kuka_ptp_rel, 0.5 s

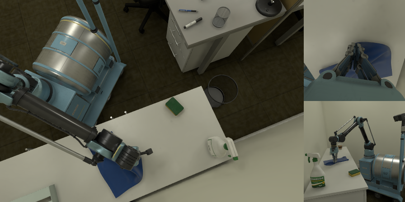R joints -83 31 118 1 87 -31, 337 752 53, -3 5 -100, 91 41 -1, 3. Camera 276 811 1099, -22 -9 -97, -40 92 0

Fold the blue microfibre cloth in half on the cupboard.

PTP_REL {A1 1.30, A2 -1.33, A3 -0.67, A4 1.83, A5 -1.38, A6 2.06}
GRIP(2.2)
